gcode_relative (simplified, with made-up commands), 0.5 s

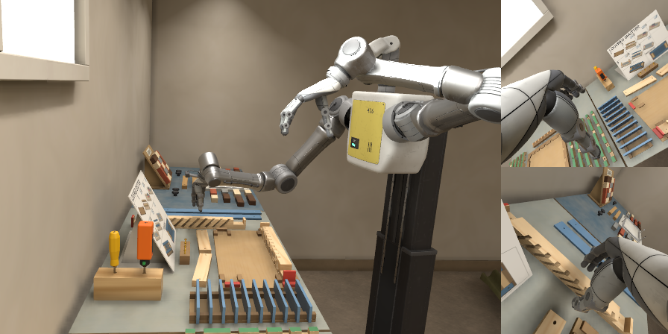R 659 -392 953, 0 1 -100, 3 -100 -1, 62, tips 12 12 134, 25 90 135, 7 90 135, -11 90 131. L 498 323 1365, 0 0 -100, -98 21 0, 104, tips 9 10 133, 25 -112 135, 6 -113 135, -11 -113 131. Base. Camera 977 1387 1475, -29 -94 -18, -96 28 6

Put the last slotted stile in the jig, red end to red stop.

T1 G91 G1 X22.6 Y-40.7 Z-24.7 A0.0 B0.1 C-9.2 S61.8
T2 G91 G1 X0.0 Y-0.4 Z0.1
